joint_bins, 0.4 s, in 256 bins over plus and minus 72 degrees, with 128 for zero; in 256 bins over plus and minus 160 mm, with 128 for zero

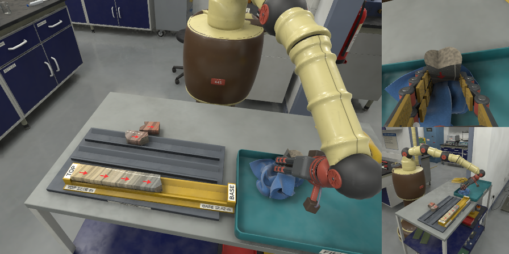R joints -19 77 18 23 7 102 -157, 633 241 35, -65 -10 -75, 4 99 -16, 46. Torso joints 271. Base. Camera 1110 5 583, -74 -9 -67, -15 99 3

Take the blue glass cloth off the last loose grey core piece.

128 126 129 129 128 128 128 72 128 128 128 128
